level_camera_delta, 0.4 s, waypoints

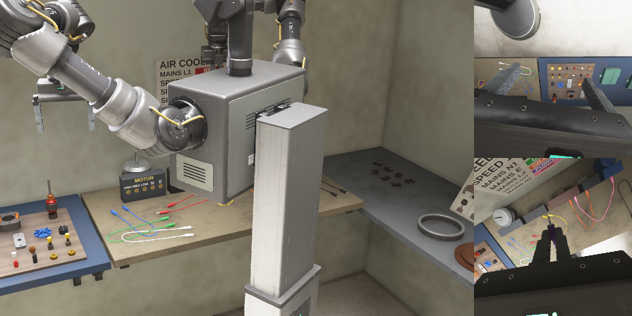R -67 506 1943, -5 98 22, 98 0 20, 11. L -415 463 1267, 0 100 0, -97 0 -22, 110. Base. Camera 969, 1 39 92, 100 -2 0

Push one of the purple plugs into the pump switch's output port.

R500457499502470500496 L500500500 B500500500
